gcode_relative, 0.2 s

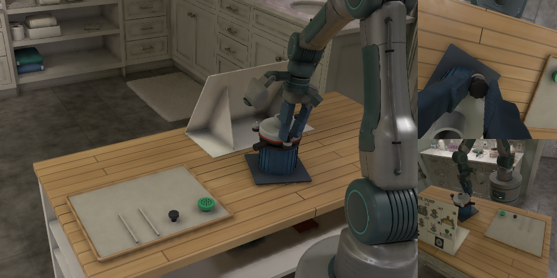R 497 -74 163, -1 14 -99, -3 99 14, 25. Camera -510 624 805, 80 -37 -48, -41 -91 2

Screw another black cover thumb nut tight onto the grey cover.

G91 G1 X5.3 Y-1.5 Z-0.1 A0.1 B0.1 C-25.8 S10.7
